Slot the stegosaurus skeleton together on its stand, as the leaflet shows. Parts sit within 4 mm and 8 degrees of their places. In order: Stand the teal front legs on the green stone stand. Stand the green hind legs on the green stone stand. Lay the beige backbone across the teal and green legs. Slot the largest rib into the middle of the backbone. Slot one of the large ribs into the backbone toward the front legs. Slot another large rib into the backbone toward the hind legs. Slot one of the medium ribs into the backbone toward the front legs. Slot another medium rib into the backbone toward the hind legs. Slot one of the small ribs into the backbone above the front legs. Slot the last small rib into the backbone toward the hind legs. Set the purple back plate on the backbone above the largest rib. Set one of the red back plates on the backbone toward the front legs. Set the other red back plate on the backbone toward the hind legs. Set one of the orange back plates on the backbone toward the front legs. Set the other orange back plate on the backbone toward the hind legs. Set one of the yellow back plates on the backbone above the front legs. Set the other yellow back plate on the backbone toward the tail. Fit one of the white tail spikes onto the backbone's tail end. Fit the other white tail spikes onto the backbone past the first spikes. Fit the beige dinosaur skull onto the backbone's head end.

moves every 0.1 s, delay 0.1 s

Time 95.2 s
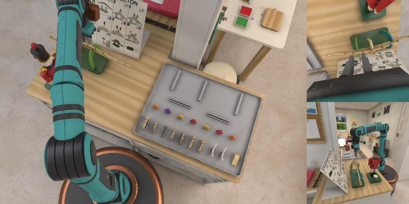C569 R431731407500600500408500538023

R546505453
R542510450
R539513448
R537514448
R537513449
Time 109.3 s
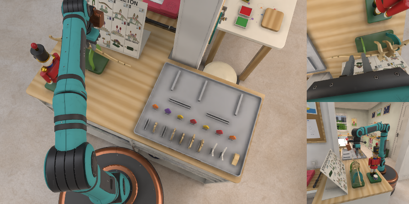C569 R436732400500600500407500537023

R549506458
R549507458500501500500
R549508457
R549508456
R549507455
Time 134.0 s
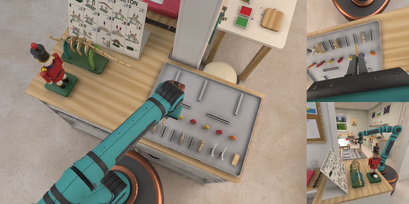C569 R515745327501600500408501539006

R456480550
R457480550
R457480549
R456481548
R457481548
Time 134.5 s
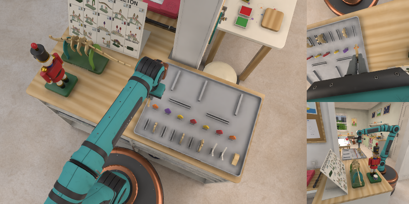C569 R499738346501600500408501539006

R457481549
R458480549
R457480549
R457480548501499500500
R457481547
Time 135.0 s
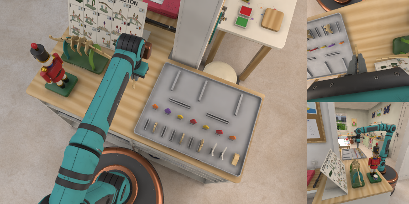C569 R482730364501600500408501539006

R457481547
R457481547
R457481548
R457481548
R455483546
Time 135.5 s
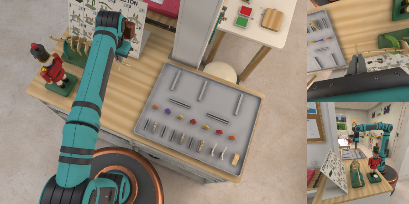C569 R466723383501600500408501538006

R453485543
R449488538
R445492533
R442495530
R440497530500500501500
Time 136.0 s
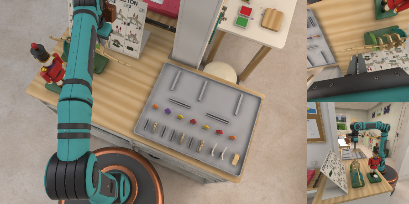C569 R447719398501600500408501538006

R440497531
R441497532
R441497532
R441496531
R441496530
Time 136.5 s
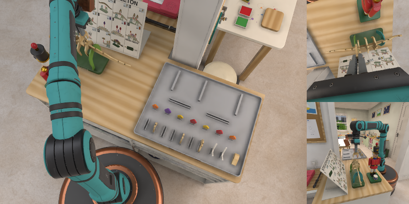C569 R424718411501600500408501538006

R443497529
R448502527
R454510524
R467524517
R480537510
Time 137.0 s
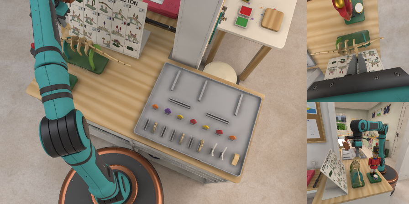C569 R403719422501600500408501538006

R490543503
R496543500
R498536498
R500527498
R500517498
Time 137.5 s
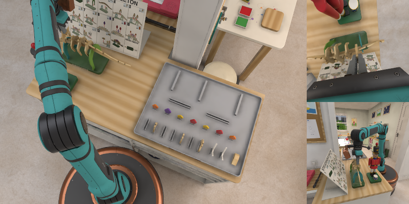C569 R399735423501600500408500538006

hold
hold
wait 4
R501498498
R502498498
hold
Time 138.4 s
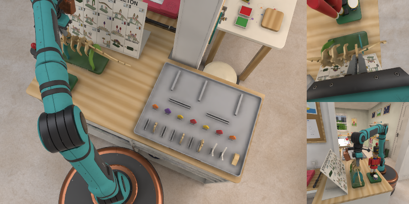C569 R399738423500600500408500538006

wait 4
R501499498
R501501498
R501502498
R501503499
R500504499
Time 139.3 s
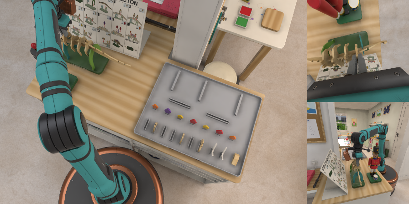C569 R399738423500600500408500538006

R500504499
R500504499
R501504499
R501505499
R501505499
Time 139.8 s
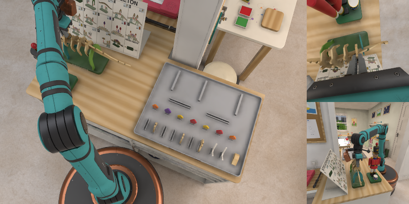C569 R399740423500600500408500538006

R501505499
R501504499
R500503499
R500503499
R500503499
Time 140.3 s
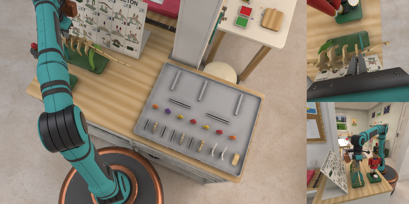C569 R400743423500600500408500538006

R500503499
R500502499
R500502499
R500502498
hold
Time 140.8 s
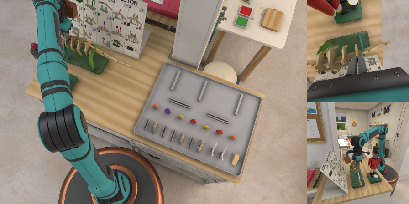C569 R399744423500600500408500538006

R500503499
hold
hold
R501499499
hold
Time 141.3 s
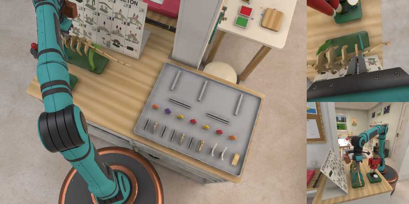C569 R399744423500600500408500538006

hold
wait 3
R501499498500500500514
R501498498500500500513
hold
hold
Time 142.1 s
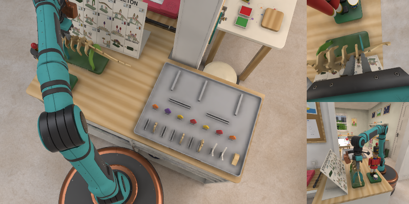C569 R399745423500600500408500538019

R500498499
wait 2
R500491499
R500482499
R502472498
R506466495501500500504
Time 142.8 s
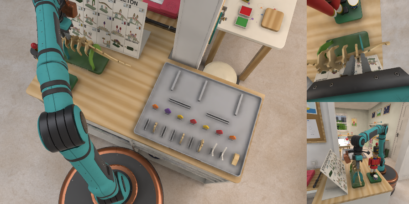C569 R399743423500600500408500538019

R518468487
R531474477
R543482469500500500500
R551490465
R554494463
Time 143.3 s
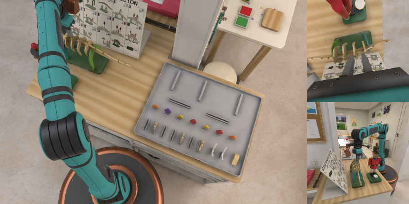C569 R407732418500600501408500538023

R555497462
R554501460
R553504459
R552506458
R551507458
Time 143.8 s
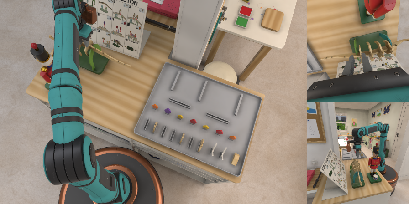C569 R428732404500600501408500538023

R551508457
R551508457
R551507457
R551507457
R551507457
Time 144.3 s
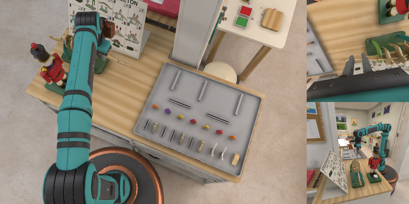C569 R447735388500600501408500538023

R552506456
R552506456
R553506456
R553507456
R553507456
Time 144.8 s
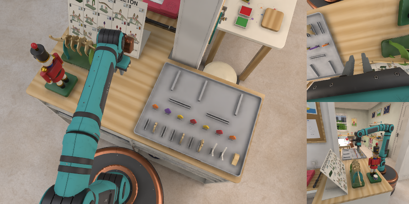C569 R467738372500600501408500538023

R552507457
R551507459
R550507460
R550507460
R550506458
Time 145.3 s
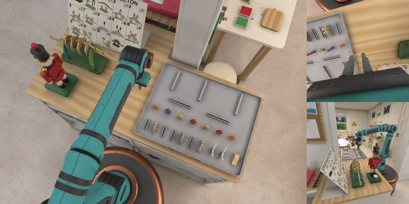C569 R488742356500600501408499538023

R550506456
R550506456
R549506456
R550506457
R550506457
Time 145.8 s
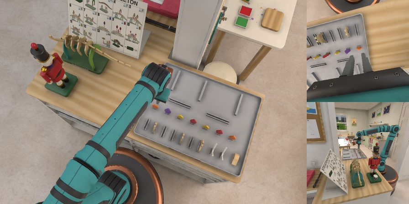C569 R507744340500600501408499538023

R551507458499501500500
R551507458
R552507458
R552507458
R551507457
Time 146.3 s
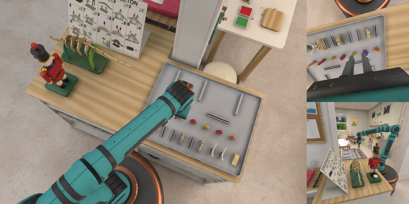C569 R526747325499600501408499539023

R551507458
R551507458
R551508459
R549509460
R544513463
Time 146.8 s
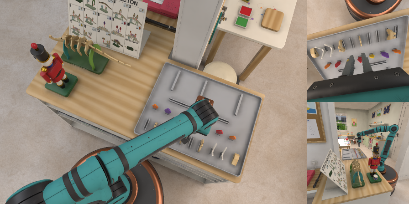C569 R546751309499600501408499539023

R533522472
R521531482
R511535491
R505534496
R501529498
